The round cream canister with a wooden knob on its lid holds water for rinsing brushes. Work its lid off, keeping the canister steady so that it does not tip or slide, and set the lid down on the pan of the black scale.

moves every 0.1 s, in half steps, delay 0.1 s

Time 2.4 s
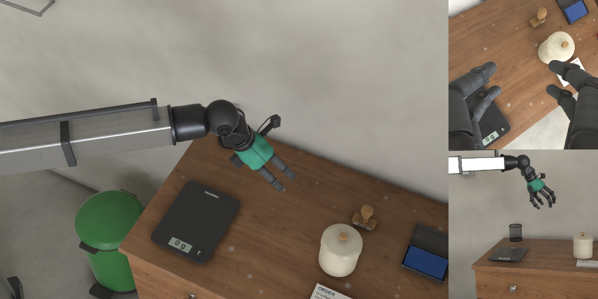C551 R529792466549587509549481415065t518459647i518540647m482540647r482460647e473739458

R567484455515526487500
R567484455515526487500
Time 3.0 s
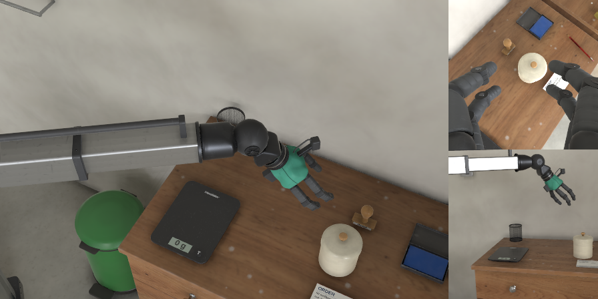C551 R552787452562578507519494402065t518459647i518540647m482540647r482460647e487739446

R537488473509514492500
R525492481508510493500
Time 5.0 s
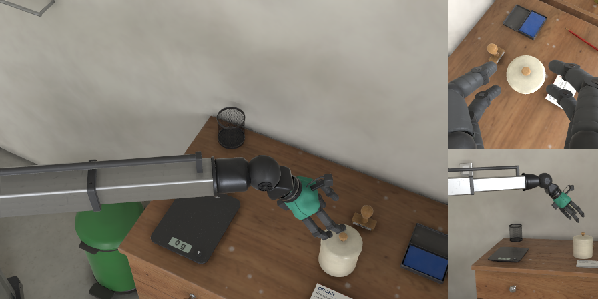C551 R560808446566575505508500400065t518459647i518540647m482540647r482460647e494762441

R500552500e500544500
R500550500e500544500
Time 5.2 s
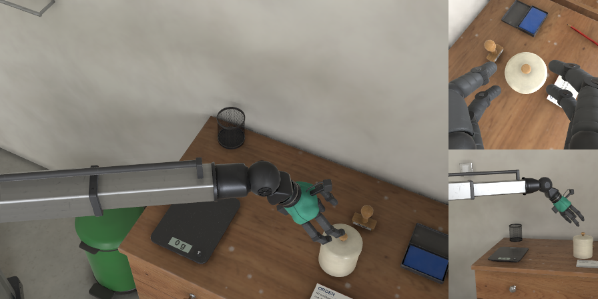C551 R560813446566575505508500400065t518459647i518540647m482540647r482460647e494767441

R500542500e497544500
R500530500e494536500
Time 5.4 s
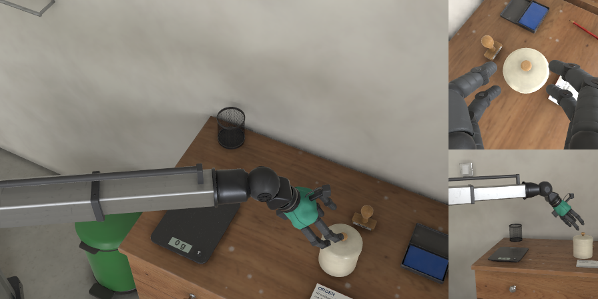C551 R560818446566575505508500400065t518459647i518540647m482540647r482460647e494772441

hold
R500502500
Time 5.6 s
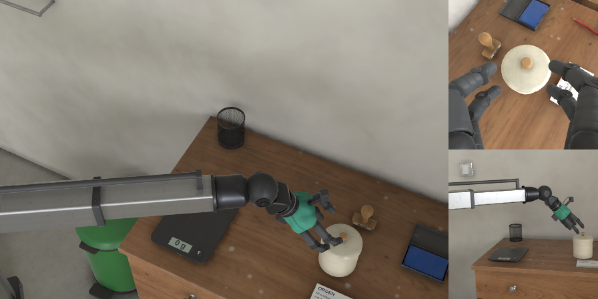C551 R560821446567574505508500400065t518459647i518540647m482540647r482460647e493776441

hold
hold
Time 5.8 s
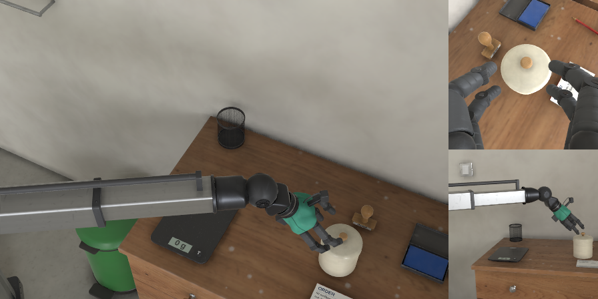C551 R560822446567574505508500400065t518459647i518540647m482540647r482460647e493776441

R508502501
R516502500
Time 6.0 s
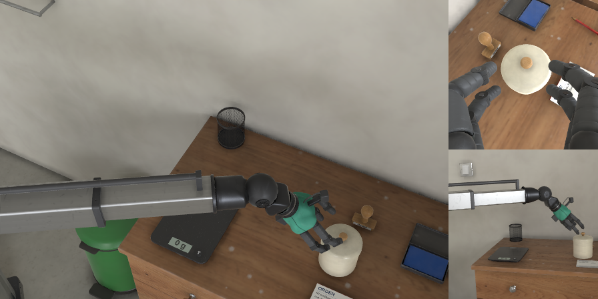C551 R560822446567574505508500400065t518459647i518540647m482540647r482460647e493776441

R526502499
R530500501
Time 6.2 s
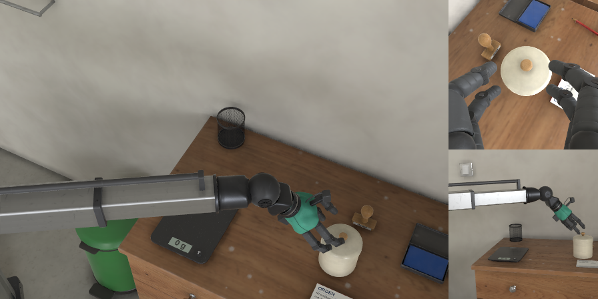C551 R561822446567574505508500400065t518459647i518540647m482540647r482460647e495776441

R530504501500500503500
R526510499500500506500t500504500i500496500m500496500r500504500
